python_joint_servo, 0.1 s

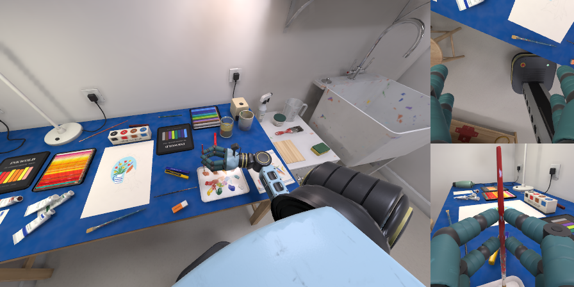R joints -23 4 22 116 100 -68 6, 418 -199 144, 64 77 0, 77 -64 0, 3, tips 19 -10 130, 19 9 131, -19 10 131, -19 -10 131. L joints 119 57 -90 86 105 -115 123, 465 328 404, 0 0 -100, 0 -100 0, 112, tips 19 66 131, 19 -66 131, -19 -66 131, -19 66 131. Torso joints 656. Base. Head -34 49. Camera 117 -43 613, 54 -37 -75, -56 -83 0
right.servo_j([-0.408, 0.077, 0.389, 2.026, 1.748, -1.187, 0.104])
right.gripper.move(0.003)
right.move_thumb(0.019, -0.010, 0.130)
right.move_index(0.019, 0.009, 0.131)
right.move_middle(-0.019, 0.010, 0.131)
right.move_ring(-0.019, -0.010, 0.131)
left.servo_j([2.085, 0.998, -1.573, 1.507, 1.840, -2.012, 2.140])
left.gripper.move(0.112)
left.move_thumb(0.019, 0.066, 0.131)
left.move_index(0.019, -0.066, 0.131)
left.move_middle(-0.019, -0.066, 0.131)
left.move_ring(-0.019, 0.066, 0.131)
torso.move(0.656)
base.move(0.000, 0.000, 0.000)
head.move(-0.599, 0.852)

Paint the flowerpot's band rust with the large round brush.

right.servo_j([-0.404, 0.077, 0.393, 1.998, 1.756, -1.195, 0.079])
right.gripper.move(0.000)
right.move_thumb(0.019, -0.009, 0.130)
right.move_index(0.019, 0.004, 0.129)
right.move_middle(-0.019, 0.006, 0.130)
right.move_ring(-0.019, -0.006, 0.129)
